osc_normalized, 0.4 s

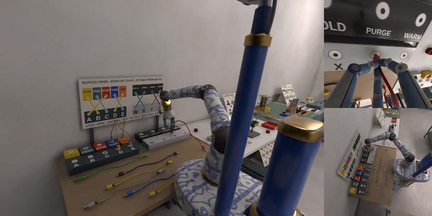R 600 -175 92, -11 -24 -96, -35 -90 27, 3, tips 0 -7 146, 9 5 147, -10 5 147. Base. Camera -284 596 611, 76 -58 -30, -59 -81 6

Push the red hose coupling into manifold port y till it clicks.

[0.005, 0.018, -0.071, 0.000, 0.000, 0.000, 1.00, 0.000, 0.000, 0.000, 0.000, 0.000, 0.000, 0.000, 0.000, 0.000, 0.000, 0.000, 0.000]
